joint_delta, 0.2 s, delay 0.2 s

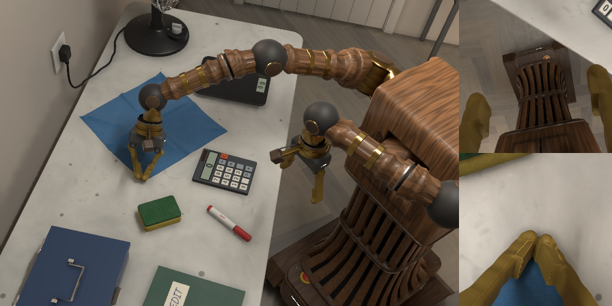R joints 114 19 -4 44 27 -57 -76, 673 -368 757, 35 34 -87, 69 -72 0, 0. L joints 120 1 86 75 119 95 -106, 425 -62 920, 0 0 -100, 0 -100 0, 100. Torso joints 166. Camera 1096 444 1965, -42 -48 -77, -82 56 10

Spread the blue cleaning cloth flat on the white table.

R506500498505499500505524
